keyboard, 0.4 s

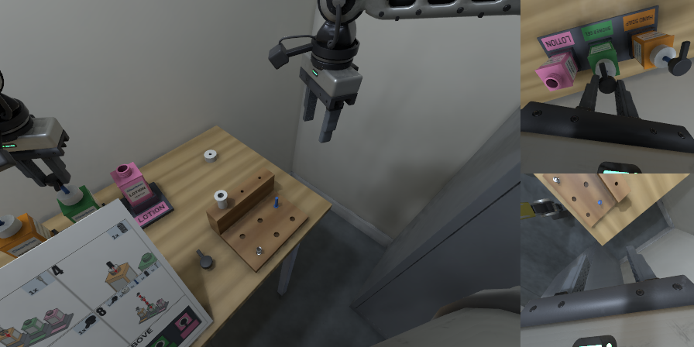R 110 283 375, 0 100 0, -31 0 95, 60. L -394 342 291, -11 99 3, -96 -10 -27, 26. Base. Head -17 49. Camera 537, 0 75 66, 100 0 0

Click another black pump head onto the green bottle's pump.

L> f8 s1 x10
